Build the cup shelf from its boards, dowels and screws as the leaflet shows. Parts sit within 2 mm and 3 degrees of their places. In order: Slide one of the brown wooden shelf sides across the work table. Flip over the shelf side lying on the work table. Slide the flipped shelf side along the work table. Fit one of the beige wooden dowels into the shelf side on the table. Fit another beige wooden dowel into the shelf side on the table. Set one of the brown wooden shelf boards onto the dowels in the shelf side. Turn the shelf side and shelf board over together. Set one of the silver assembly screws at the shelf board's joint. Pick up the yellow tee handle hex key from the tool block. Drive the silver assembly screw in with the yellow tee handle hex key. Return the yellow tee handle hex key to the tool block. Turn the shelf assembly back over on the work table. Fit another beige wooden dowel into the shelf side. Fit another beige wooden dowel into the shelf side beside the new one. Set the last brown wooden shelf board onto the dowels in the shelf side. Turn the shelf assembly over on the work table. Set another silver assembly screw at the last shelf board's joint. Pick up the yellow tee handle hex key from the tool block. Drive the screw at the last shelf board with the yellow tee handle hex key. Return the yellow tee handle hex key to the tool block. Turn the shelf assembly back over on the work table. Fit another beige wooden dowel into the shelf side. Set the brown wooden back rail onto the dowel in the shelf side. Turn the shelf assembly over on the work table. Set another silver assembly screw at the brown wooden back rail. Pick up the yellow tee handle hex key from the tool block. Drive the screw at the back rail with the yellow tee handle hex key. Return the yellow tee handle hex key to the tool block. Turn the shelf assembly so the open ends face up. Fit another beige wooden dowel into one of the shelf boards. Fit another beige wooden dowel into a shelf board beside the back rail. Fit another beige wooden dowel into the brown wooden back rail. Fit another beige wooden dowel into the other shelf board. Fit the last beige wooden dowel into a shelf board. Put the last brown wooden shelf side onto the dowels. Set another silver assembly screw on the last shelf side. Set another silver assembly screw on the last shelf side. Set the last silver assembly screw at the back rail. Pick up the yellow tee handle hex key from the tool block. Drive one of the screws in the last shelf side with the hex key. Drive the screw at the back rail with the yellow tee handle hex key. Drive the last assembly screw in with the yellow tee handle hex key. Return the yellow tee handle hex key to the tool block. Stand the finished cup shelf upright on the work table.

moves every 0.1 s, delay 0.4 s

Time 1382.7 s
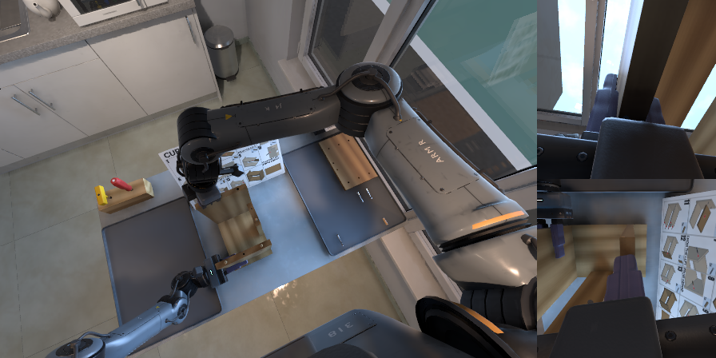C570 R455659290477596485444499583000e541579315 L482709254591499541459500591021e409632200

hold
R502501498
R503499497
R501493498
R501486501
R500489502
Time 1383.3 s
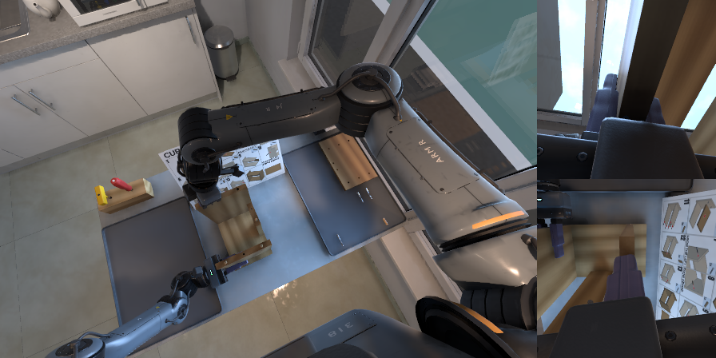C570 R455659290477596486444499583000e541579315 L482709254591499541459500591021e409632200

hold
R500500499
hold
R500500501
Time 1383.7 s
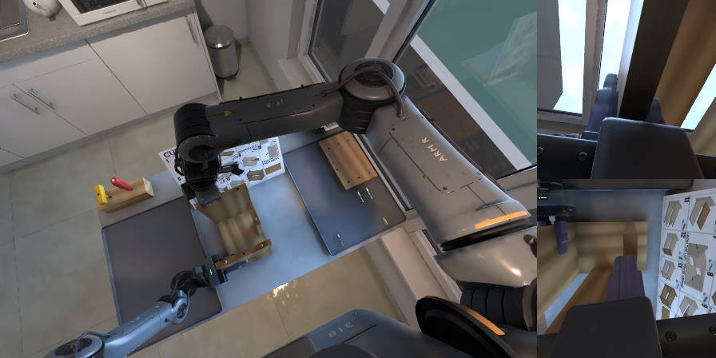C570 R456655290478597486444500583000e541577316 L482708254591499541459500591021e409632200

R502502507501498501500
R505504515503497502500
R509507524505496504500
R512509532506494506526
R516513539507493506500
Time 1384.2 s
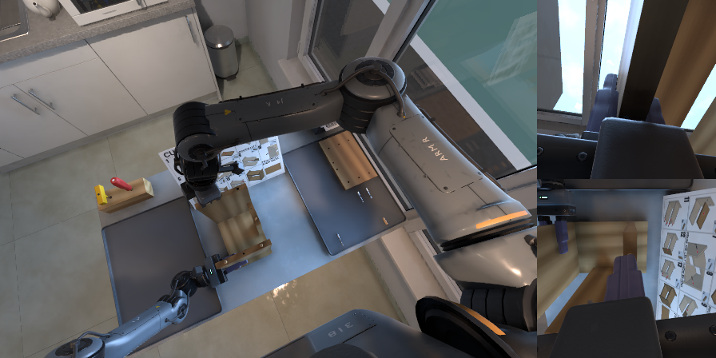C570 R456655290478597486443499582000e541577316 L482708254591499541459500591021e409632200

R517515542508492507500
R519515541509492508500
R522515539509492508500e536502504
R522516537509492507500
